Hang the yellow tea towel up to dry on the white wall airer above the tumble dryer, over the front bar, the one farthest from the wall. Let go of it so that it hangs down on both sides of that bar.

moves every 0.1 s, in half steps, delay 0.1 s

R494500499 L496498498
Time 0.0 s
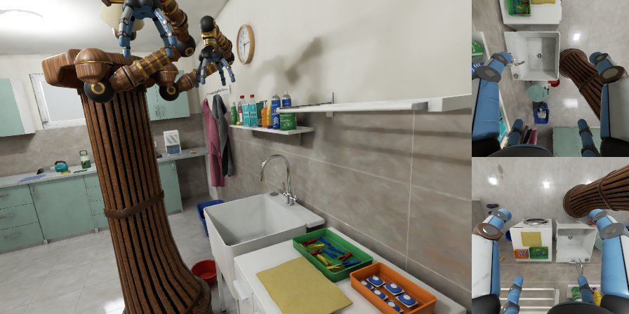C512 R428444478500600500542500591195t500390679i609500679m500609679r391500679e442423568 L474468584500600500458500409195t500610679i610500679m500390679r390500679e490420684

L496500498
R496506498e502510496 L494506499e504510498
R496514498e502518496 L494512499e502516496
R496518498e502524496 L496518498e502524496
R496524498e502528496 L496522498e504528496
R496530498e504534496 L496530498e504534496
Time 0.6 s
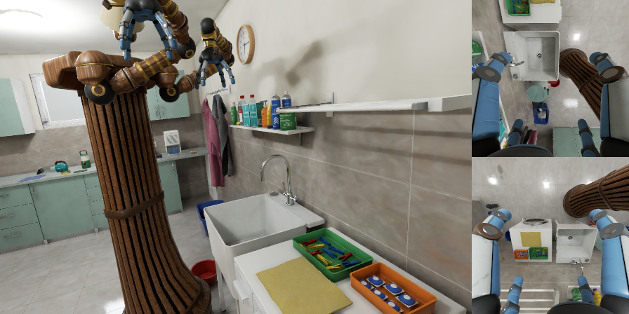C512 R428447478500600500542500591195t500390679i609500679m500609679r391500679e442426568 L474471584500600500458500409195t500610679i610500679m500390679r390500679e490423684

R496536498e504540498 L496536498e504540498
R494542499e504544498 L496542498e504544498
R494548499e504548500 L496546498e504546498
R496544498e504546498 L496542498e504546498
R496538498e502542496 L496536498e502542498
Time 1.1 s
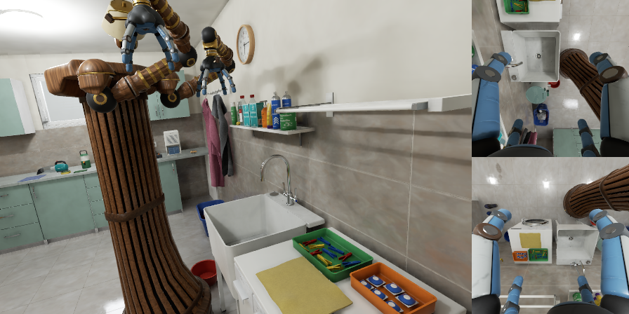C512 R428459478500600500542500591195t500390679i609500679m500609679r391500679e443436568 L474482584500600500458500409195t500610679i610500679m500390679r390500679e490434684

R494538499e502542496 L496536498e502542498
R494538499e502544496 L494538499e502544498
R496542498e502546496 L494540499e504546498
R496542498e504546498 L496540498e504546498
R496538498e502542496 L496538498e504542498
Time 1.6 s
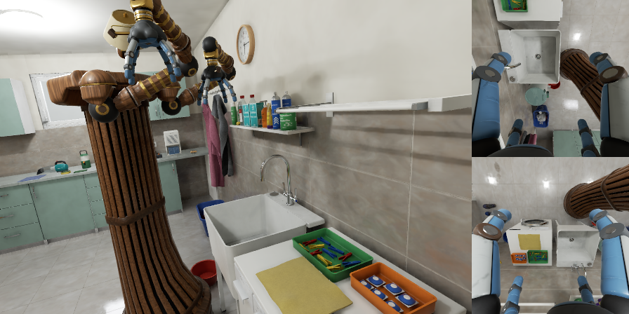C512 R428470478500600500542500591195t500390679i609500679m500609679r391500679e443448568 L474494584500600500458500409195t500610679i610500679m500390679r390500679e490445684

R496538498e502542496 L496538498e502542498
R496542498e502546498 L496540498e502544498
R494542499e504546498 L496542498e504546498
R494536499e502542496 L496536498e504542498
R496538498e502542496 L496536498e502542498
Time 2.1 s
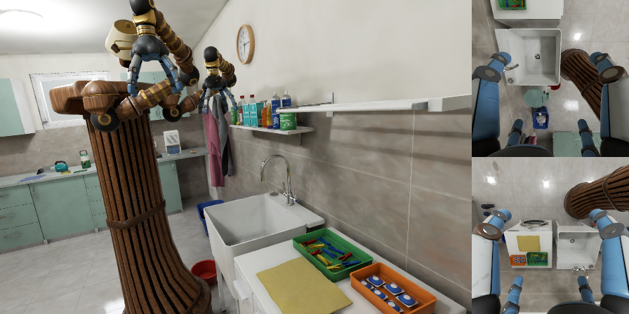C512 R428482478500600500542500591195t500390679i609500679m500609679r391500679e443459568 L474505584500600500458500409195t500610679i610500679m500390679r390500679e490456684

R496540498e502544496 L496538498e502544498
R496542498e502546498 L496542498e504546498
R496540498e502544498 L496540498e504546498
R496538498e502544496 L496538498e502544498
R496540498e502546496 L496540498e502546498
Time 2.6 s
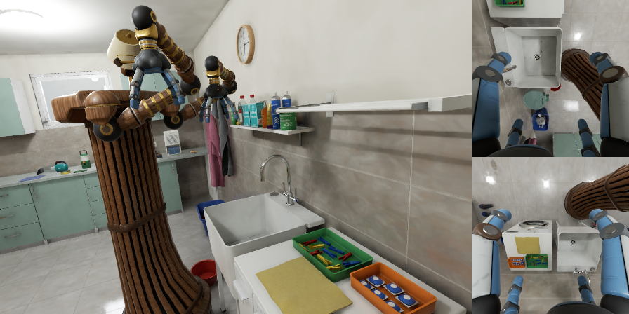C512 R428493478500600500542500591195t500390679i609500679m500609679r391500679e443470568 L474517584500600500458500409195t500610679i610500679m500390679r390500679e490468684

R496544498e504548498 L496542498e504548498
R496542498e504546498 L496540498e504544498
R496538498e502542498 L496538500e502542498
R496538498e502542498 L496536500e502542498
R496536498e502542498 L496536498e502542498
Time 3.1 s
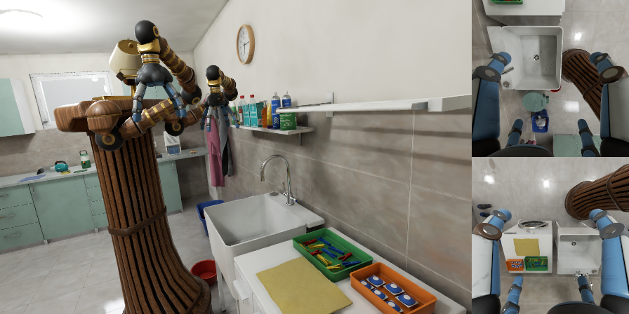C512 R428504478500600500542500591195t500390679i609500679m500609679r391500679e443482568 L474528584500600500458500409195t500610679i610500679m500390679r390500679e490479684

R494540499e502544498 L496538498e502544496
R494542499e502546498 L496540498e504546498
R496542498e504546498 L496540498e504544498
R498538498e504542498 L496538498e502542498
R496538498e502542498 L496538498e502542498
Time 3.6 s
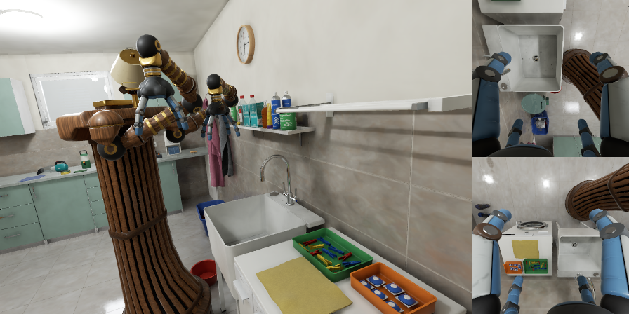C512 R428516478500600500542500591195t500390679i609500679m500609679r391500679e443493568 L474539584500600500458500409195t500610679i610500679m500390679r390500679e490491684

R496538500e502542498 L496536498e502542498
R496536498e502542498 L496536498e502542498
R496538498e502544496 L496538498e502544498
R496542498e502546498 L496542498e504546498
R496542498e504546498 L498542498e504546498
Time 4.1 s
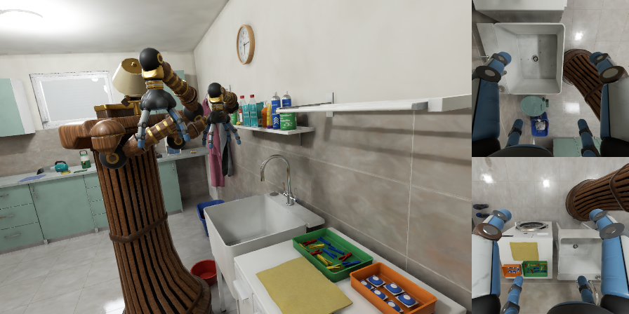C512 R428527478500600500542500591195t500390679i609500679m500609679r391500679e443504568 L474550584500600500458500409195t500610679i610500679m500390679r390500679e490502684

R496540498e504544498 L498540500e502544498
R496540498e502544498 L496538500e502542498
R496540500e502542498 L496536498e502542498
R496536498e502540498 L496534498e502542496
R496530498e500538496 L496530498e502540496
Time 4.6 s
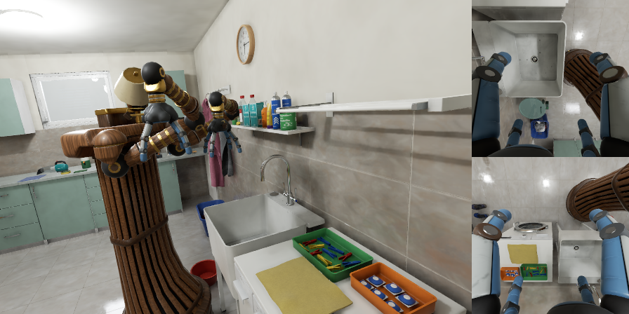C512 R428538478500600500542500591195t500390679i609500679m500609679r391500679e443516568 L474562584500600500458500409195t500610679i610500679m500390679r390500679e490513684

R496522498e499532494 L496522498e500534496
R496516498e502524496 L496516498e502524498
R496512498e504514498 L496510498e502514498
Re502508498
hold
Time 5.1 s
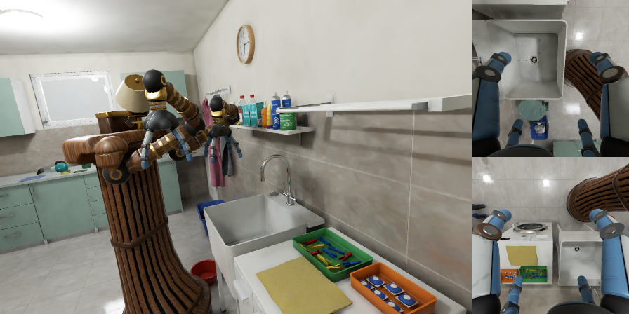C512 R428544478500600500542500591195t500390679i609500679m500609679r391500679e442522568 L474568584500600500458500409195t500610679i610500679m500390679r390500679e490520684

hold
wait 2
Ri505500498r495500498
Ri517500492r483500492
Ri522500489r478500489
Ri524500487r476500487
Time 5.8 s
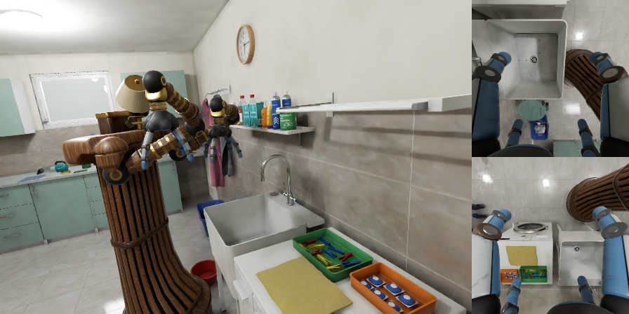C512 R428544478500600500542500591195t500390679i619500675m500609679r381500675e442523568 L474568584500600500458500409195t500610679i610500679m500390679r390500679e490520684

Ri518500489r482500489
Ri514500490r486500490
Ri508500493r492500493
hold
Rt500502500m500498500
R502502498500502500500t500508500m500492500e500500500
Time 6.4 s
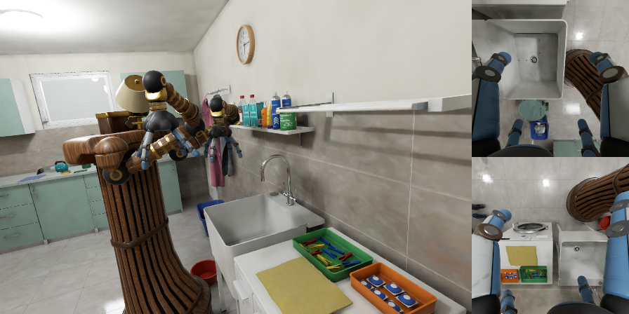C512 R428544478500600500542500591195t500390679i643500660m500609679r357500660e442523568 L474568584500600500458500409195t500610679i610500679m500390679r390500679e490520684

R510508495500504500500t500512500m500488500e496494504
R521516490500506500500t500511500m500489500e495490507
R533522485500510500500t500508500m500489500e493488509
R548530481500514498500t500505500m500489500e496494502
R562538476500516498500t500505500m500489500e511518491
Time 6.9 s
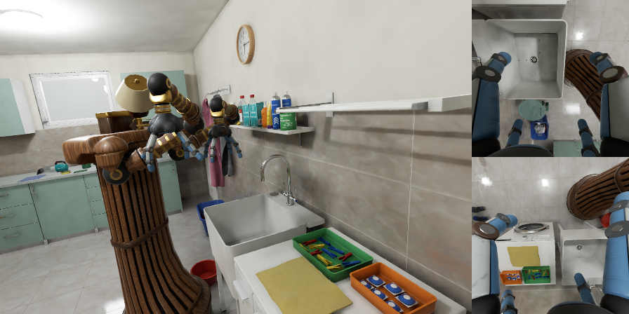C512 R433548476499600500547500588171t500404679i643500661m500595679r357500661e441520570 L474568584500600500458500409195t500610679i610500679m500390679r390500679e490520684

R571546471498518498500t500506500m500489500e514524484
R579550468498520498500t500507500m500489500e511514485
R581550470500522498500t500508500m500489500e516522478
R581550470500522498500t500508500m500489500
R581554470498522498500t500508500m500489500
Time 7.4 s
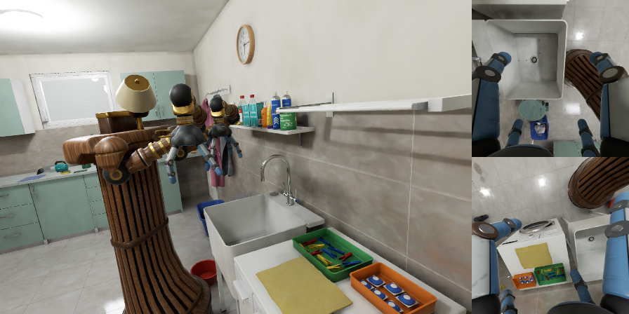C512 R455560468499600501563500578144t500414679i643500661m500578679r357500661e444524565 L474568584500600500458500409195t500610679i610500679m500390679r390500679e490520684

R583554467498522496500t500508500m500488500e515518466
R583552467500522496500t500508500m500488500e508506465
R581548470500522496500t500508500m500495500e516524458
R581550468498522496500t500508500m500495500e519536454
R583552467498522496500t500511500e519540450
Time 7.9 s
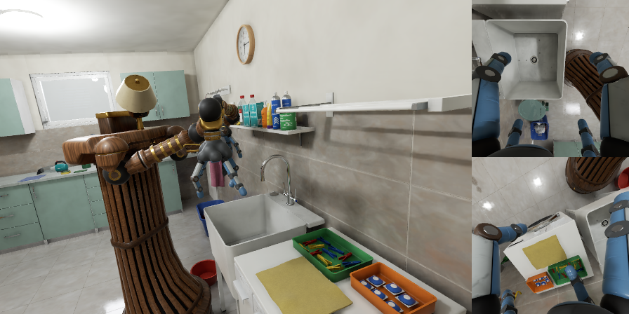C512 R479575460499600501578500562115t500427679i643500661m500562679r357500661e448531555 L474568584500600500458500409195t500610679i610500679m500390679r390500679e490520684

R581552468500522496500t500502500m500498500
R579554468500522496500t500506499i502500498m500488498r498500498
R575556470500520496500t500502500i503500497m500500499r497500497
R568560475500518496500t500505500m500502500
R560566480498514496500t500503500i505500496r495500496
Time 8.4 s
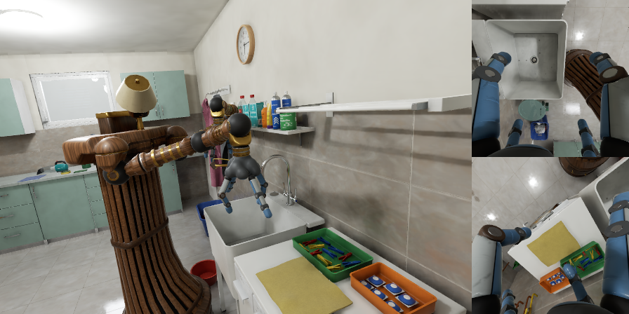C512 R502590452499600501589501545098t500437679i642500661m500554678r358500661e453541541 L474568584500600500458500409195t500610679i610500679m500390679r390500679e490520684

R553572483498510496500t500503500
R541578488500506496500
R533582493i501500499r499500499
R528586495500500498500
R526588497
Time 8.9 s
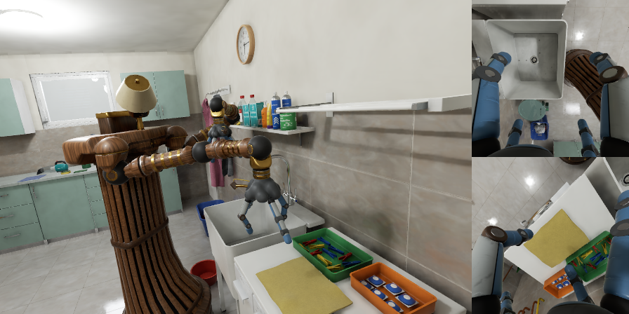C512 R517611448500600500593500537100t500440679i646500658m500560679r354500657e454552532 L474568584500600500458500409195t500610679i610500679m500390679r390500679e490520684

R524590498
R526590497
R526590497
R524588496
R522582496
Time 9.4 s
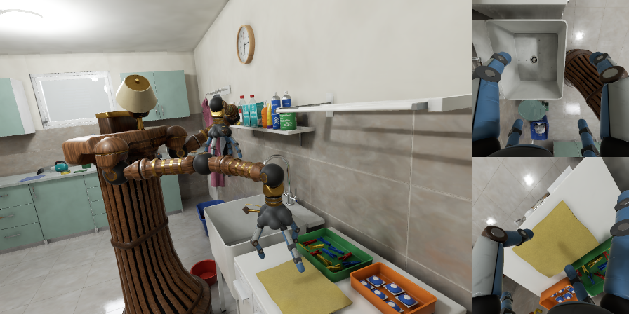C512 R525636448499600500593501537100t500441679i646500658m500560679r354500658e455565525 L474568584500600500458500409195t500610679i610500679m500390679r390500679e490520684

R518574498
R514560499
R512548499
R508532497
R502520500
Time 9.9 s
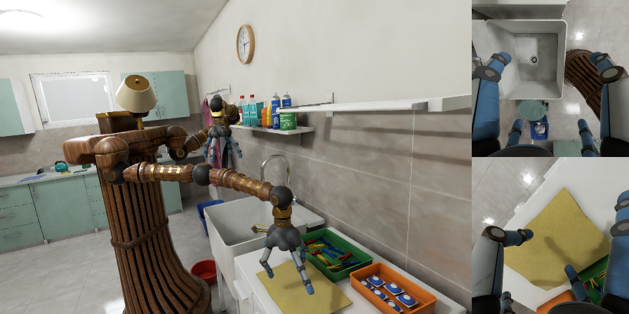C512 R531655448499600500593500537100t500441679i646500658m500560679r354500658e453575517 L474568584500600500458500409195t500610679i610500679m500390679r390500679e490520684

hold
R496500498
hold
hold
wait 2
R494496501
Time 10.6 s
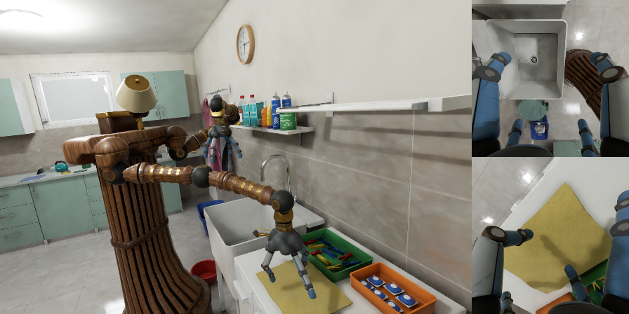C512 R532658447500600500593500537100t500441679i646500658m500560679r354500658e453577516 L474568584500600500458500409195t500610679i610500679m500390679r390500679e490520684

R492496501
hold
hold
R496506498
R496516498
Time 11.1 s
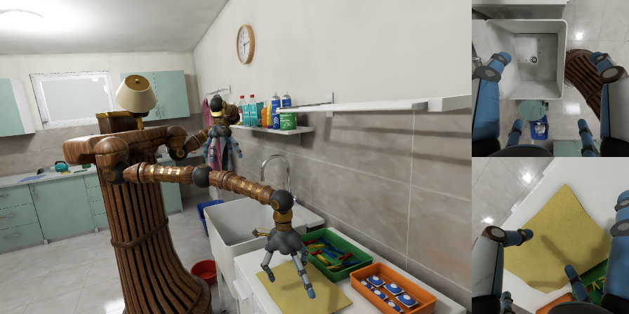C512 R532657448500600500593500537100t500441679i646500658m500560679r354500658e453577517 L474568584500600500458500409195t500610679i610500679m500390679r390500679e490520684

R494528499
R494536501
R496536500
R496530500
R496522500500502498500
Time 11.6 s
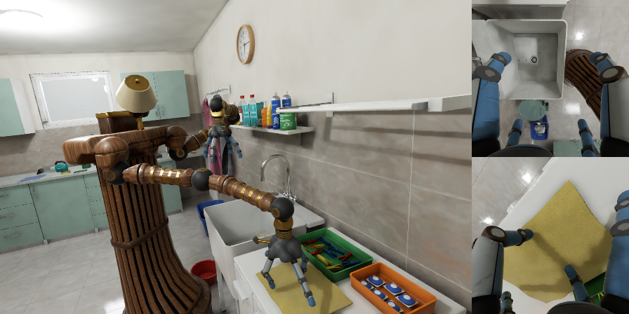C512 R531666447500600500593500537100t500441679i646500658m500560679r354500658e452581515 L474568584500600500458500409195t500610679i610500679m500390679r390500679e490520684

R496518502
R496512502
R496510500
L498500498
R496510500
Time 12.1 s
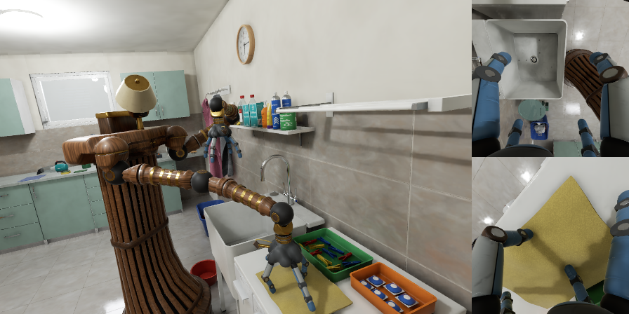C512 R531669447501600500593499536099t500440679i646500658m500559679r354500658e452583514 L474568584500600500458500409195t500610679i610500679m500390679r390500679e490520684

hold
hold
hold
R494504501t500503500m500498501
R494498501t500505500m500496501
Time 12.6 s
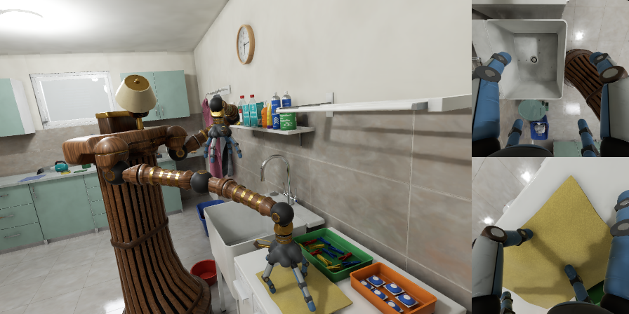C512 R532669447501600500593499536099t500440679i646500658m500559678r354500658e452583514 L474568584500600500458500409195t500610679i610500679m500390679r390500679e490520684

R496498500t500505500
Rt500505500m500495500
Rt500505500m500494500
Rt500505500
Rt500505500m500494500
